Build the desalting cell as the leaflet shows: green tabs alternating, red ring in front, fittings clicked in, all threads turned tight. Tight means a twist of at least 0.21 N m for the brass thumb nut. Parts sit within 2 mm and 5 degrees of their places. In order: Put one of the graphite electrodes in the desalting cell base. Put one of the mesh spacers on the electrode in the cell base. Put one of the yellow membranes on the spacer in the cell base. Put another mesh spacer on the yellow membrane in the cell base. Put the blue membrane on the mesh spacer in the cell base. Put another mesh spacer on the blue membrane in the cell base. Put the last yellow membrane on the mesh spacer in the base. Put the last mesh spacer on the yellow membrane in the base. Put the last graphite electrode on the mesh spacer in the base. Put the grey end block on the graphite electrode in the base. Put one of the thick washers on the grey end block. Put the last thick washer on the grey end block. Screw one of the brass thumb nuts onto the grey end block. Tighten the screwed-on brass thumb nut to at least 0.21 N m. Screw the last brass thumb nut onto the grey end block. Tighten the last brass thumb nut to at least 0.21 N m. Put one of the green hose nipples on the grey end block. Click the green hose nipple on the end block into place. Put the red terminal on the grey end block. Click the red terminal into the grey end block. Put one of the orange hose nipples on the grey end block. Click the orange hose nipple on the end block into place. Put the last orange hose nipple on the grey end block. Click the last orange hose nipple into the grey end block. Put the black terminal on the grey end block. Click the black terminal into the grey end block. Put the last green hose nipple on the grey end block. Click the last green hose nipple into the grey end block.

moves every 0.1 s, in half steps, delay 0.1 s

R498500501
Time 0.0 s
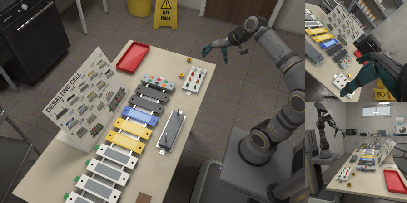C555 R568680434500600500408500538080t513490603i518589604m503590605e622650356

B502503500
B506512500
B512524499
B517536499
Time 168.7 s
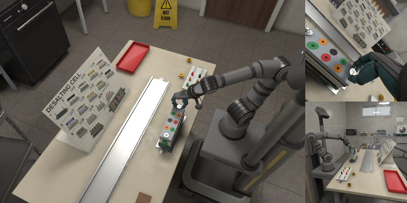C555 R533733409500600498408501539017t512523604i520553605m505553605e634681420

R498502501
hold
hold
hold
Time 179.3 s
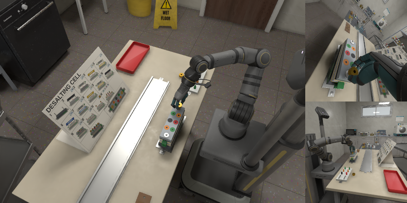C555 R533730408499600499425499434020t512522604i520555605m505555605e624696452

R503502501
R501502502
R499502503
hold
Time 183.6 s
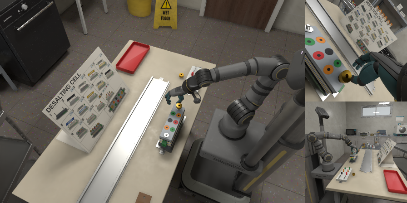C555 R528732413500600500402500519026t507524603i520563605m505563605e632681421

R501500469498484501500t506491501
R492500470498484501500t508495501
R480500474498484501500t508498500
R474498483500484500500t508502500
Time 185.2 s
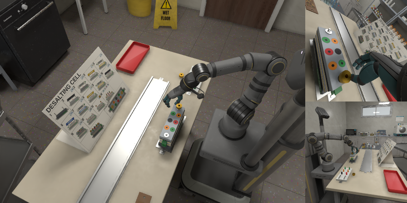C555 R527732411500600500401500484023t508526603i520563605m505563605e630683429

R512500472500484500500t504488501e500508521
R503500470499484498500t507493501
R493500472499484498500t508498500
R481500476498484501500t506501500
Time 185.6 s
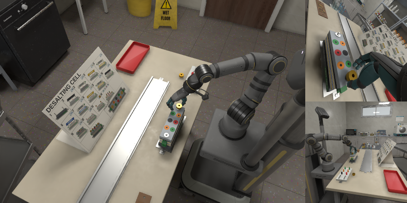C555 R530732407500600501403500475041t508509604i520563605m505563605e631684433

R474500483498484501500t505505500
R471500494500486500500t503507500
R472500503500486500500t501511500
R475500512500486500500t498513500
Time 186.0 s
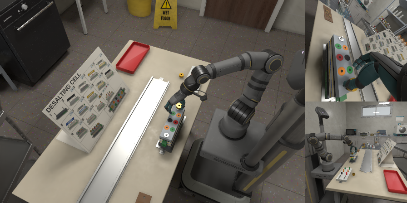C555 R527733403500600500406500467045t515505604i520563605m505563605e626683434

R483500522498484501500t494513500
R489500529498484501500t493511499
R502502531500484500500t491505500
R514502529500484500500t489499500
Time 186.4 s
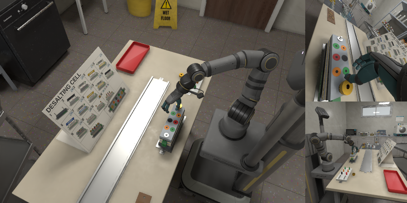C555 R524732405500600500409500458027t521522604i520563605m505563605e623683436

R524502521500484500500t488493501
R530502512500484500500t490489501
R533502501500484500500t495485502
R530502492500484500500t500485502
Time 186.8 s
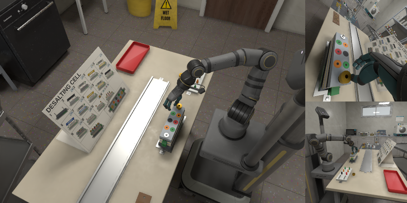C555 R526732408500600500413500450023t507527602i520563605m505563605e624686439

R523502480500484500500t504487501
R514500473500486500500t507492501
R502500471500486500500t508497501
R491500473499486498500t507502501
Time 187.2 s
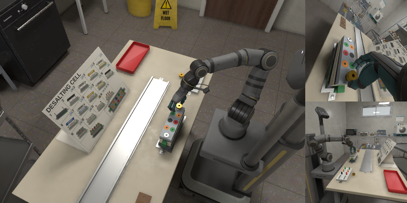C555 R531733406500600501418500442041t506509604i520563605m505563605e626688442

R481500476499484498500t506505500
R477500484500484500500t503508500
R473500493498486501500t501511500
R472502503498486501500t498513499e466502513
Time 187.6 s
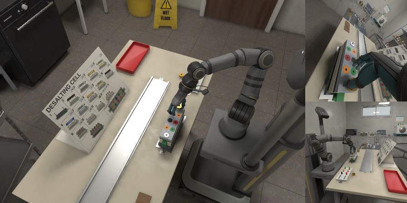C555 R529733401501600500424501435045t517505605i520563605m505563605e622687443

R476500514500486500500t495513499e471508517
R482502525500484500500t493510499e477512520
R493502532500484500500t491504500
R505502532498484501500t489499500
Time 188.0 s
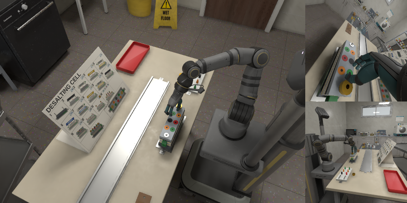C555 R526733401501600500428501430030t521520604i520563605m505563605e617688445

R514502529500484500500t490493501
R523502524500484500500t492489502
R529502513500484500500t496485502
R533502504500486500500t500485502
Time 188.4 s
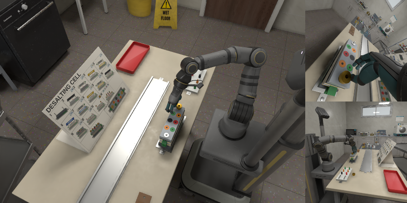C555 R526733406500600500435500424022t509528602i520563605m505563605e617690448

R529502506500486500500t504487501
R523500512500486500500t507492501
R513500514t508497501
Rt504503500
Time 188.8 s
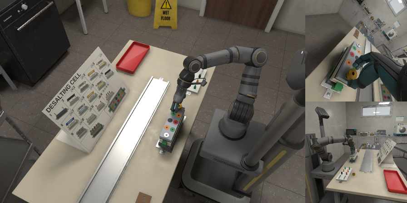C555 R532733407500600500443500418039t508511604i520563605m505563605e619693451

Rt502505500
Rt501505500
hold
hold
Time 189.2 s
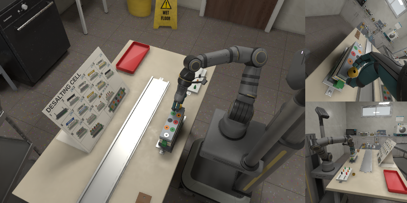C555 R532733408500600500445500417036t512514604i520563605m505563605e620694451

R493500492t500501500
R491500484500498500500
R497498479500494500500
R506498478500488500500
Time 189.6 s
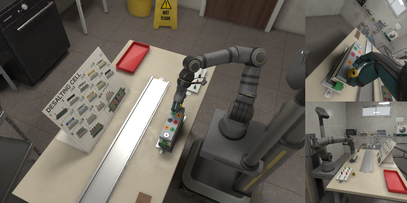C555 R532733407500600500445500416036t512514605i520563605m505563605e619693451

R508500474500486500500
R506500471500484500500t502506499
R499500470498484501500t502508499
R491500473498484501500t502511499
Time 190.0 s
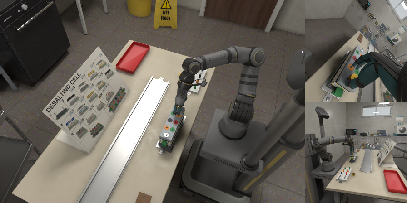C555 R533733403500600501452501412041t513509605i520563605m505563605e617693451

R482500481498484501500t500512499
R476500486500484500500t497512499
R475500496500484500500t495509499
R475502505500482500500t493505499
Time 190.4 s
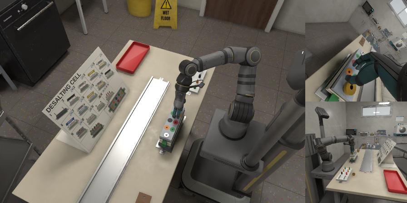C555 R531733399500600500461500408029t518520604i520563605m505563605e612693452

R480502514500482500500t492500500
R486502520500482500500t493497501
R495502526500484500500t494494501e482518517
R501502530500484500500t496492501
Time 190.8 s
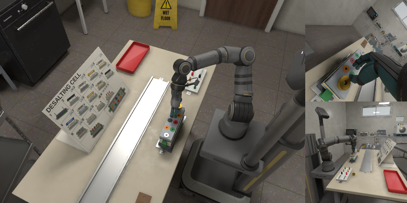C555 R528733401500600500471500404024t511525603i520563605m505563605e606693452

R510502529500484500500t498490501
R517500525500484500500t501489501
R524500525500484500500t503489501
R527500526500484500500t505491501
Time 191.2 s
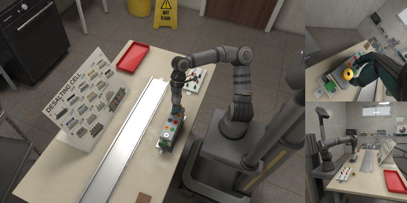C555 R529733405500600500479500402030t507519604i520563605m505563605e605696455

R521500520t506495501
Rt503501500
Rt502504500
hold
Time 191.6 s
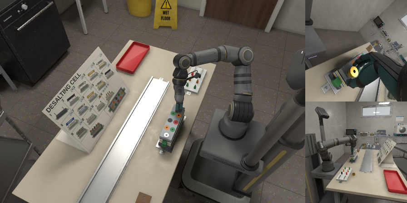C555 R532733408500600500485500401038t512511605i520563605m505563605e607698457

hold
R500500500t500503500i500498500m500498500
Rt500505500i500495500m500495500
hold
Rt500505500i500495500m500495500
